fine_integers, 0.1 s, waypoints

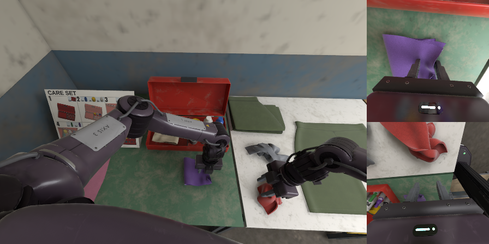R 389 -212 127, -7 25 -97, -97 -26 0, 44. L 433 11 14, -2 6 -100, 26 -96 -6, 39. Base. Head 17 52. Camera 127 20 758, 59 18 -79, 30 -96 0
38931,-21208,12732,-23579,18034,3103,4430,43292,1088,1387,-30538,-3975,157,3937,0,0,0,2996,9019

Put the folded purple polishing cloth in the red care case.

38950,-21202,12736,-23600,18052,3043,4430,43278,1166,1161,-30573,-4025,166,4927,33,8,3,3006,9015
